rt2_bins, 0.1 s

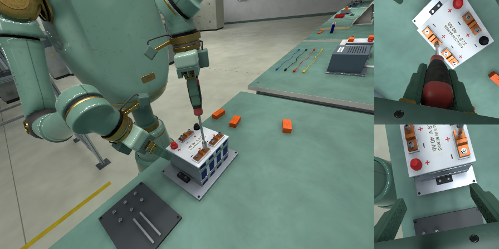R 346 -170 200, 1 50 -86, 100 -1 0, 94. L 405 -38 308, 7 0 -100, -58 81 -4, 29. Base. Camera 680 -335 504, -61 55 -57, 73 66 -15

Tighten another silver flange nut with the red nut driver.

0 128 128 128 128 128 128 37 128 128 128 131 128 85 209 128 128 128
